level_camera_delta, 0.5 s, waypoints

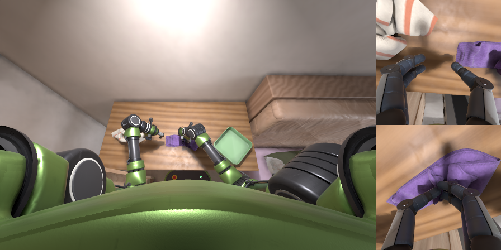R -18 881 285, 0 100 0, 90 0 -44, 0, tips 0 -4 140, 12 7 144, -12 7 144. L -215 832 282, 0 100 0, 100 0 0, 51, tips 0 35 146, 12 -34 146, -12 -33 146. Base. Head 0 66. Camera 1696, 0 91 41, 100 0 0

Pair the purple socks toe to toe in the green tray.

R503488498500499500500t500511494i500490495m500489495 L500500499500500500499t500500500i500500500m500500500 E500500
